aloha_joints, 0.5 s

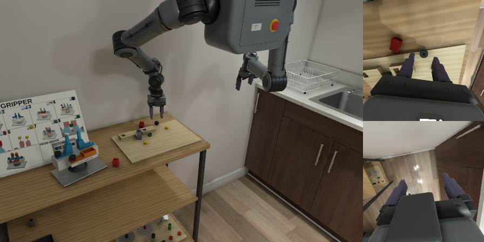R joints -14 -4 24 113 19 -80 -43, 350 -446 164, 24 -21 -95, -3 -98 21, 94. L joints 58 27 -103 78 -56 -22 -62, 416 155 67, 0 0 -100, -35 -94 0, 46. Torso joints 776. Base. Camera -788 855 775, 72 -52 -47, -57 -82 4
[1.011, 0.468, -1.798, 1.368, -0.985, -0.386, -1.089, 0.49, -0.250, -0.071, 0.415, 1.966, 0.334, -1.395, -0.751, 1.00, 0.776, 0.000, 0.000, 0.000]

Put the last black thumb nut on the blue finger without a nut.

[1.009, 0.460, -1.797, 1.362, -0.984, -0.388, -1.088, 0.48, -0.249, -0.072, 0.417, 1.966, 0.332, -1.395, -0.752, 1.00, 0.776, 0.000, 0.000, 0.000]
